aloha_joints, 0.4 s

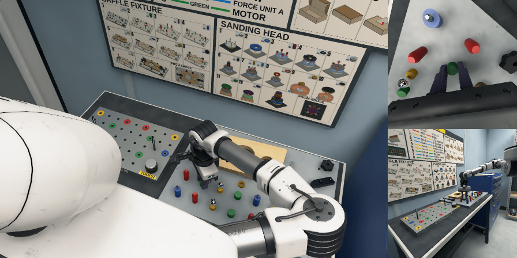R joints 66 99 -101 129 -90 76 -73, 610 -16 39, 0 0 -100, 70 71 0, 23. Torso joints 555. Base. Camera 97 -208 887, 62 27 -74, 39 -92 0
[1.145, 1.723, -1.757, 2.253, -1.565, 1.332, -1.268, 0.21, 0.555, 0.000, 0.000, 0.000]

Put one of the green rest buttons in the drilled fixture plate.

[1.149, 1.734, -1.738, 2.256, -1.545, 1.340, -1.271, 0.08, 0.555, 0.000, 0.000, 0.000]
